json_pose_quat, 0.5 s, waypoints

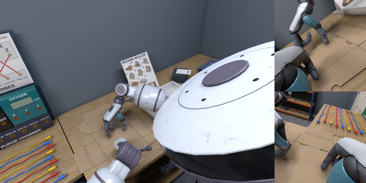R 719 -48 23, -30 2 -95, 9 100 0, 49, tips 21 11 153, 21 106 155, 9 54 93. L 557 -3 4, 13 -2 -99, -99 10 -14, 25, tips 24 -25 135, 25 -87 135, 8 -54 93. Base. Camera 16 202 808, 70 -42 -57, -56 -82 -9
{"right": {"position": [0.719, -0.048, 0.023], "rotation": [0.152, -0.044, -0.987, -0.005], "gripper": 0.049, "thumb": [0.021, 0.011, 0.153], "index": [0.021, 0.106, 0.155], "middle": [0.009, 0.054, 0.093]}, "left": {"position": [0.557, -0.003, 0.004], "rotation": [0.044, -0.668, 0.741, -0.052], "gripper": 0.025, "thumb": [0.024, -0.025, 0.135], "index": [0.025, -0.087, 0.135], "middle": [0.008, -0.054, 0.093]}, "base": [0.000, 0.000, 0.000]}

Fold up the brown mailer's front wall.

{"right": {"position": [0.719, -0.048, -0.005], "rotation": [0.160, -0.040, -0.986, -0.007], "gripper": 0.034, "thumb": [0.012, 0.017, 0.152], "index": [0.021, 0.108, 0.155]}, "left": {"position": [0.574, -0.002, 0.015], "rotation": [0.045, -0.669, 0.740, -0.053], "gripper": 0.012, "thumb": [0.023, -0.035, 0.131]}}
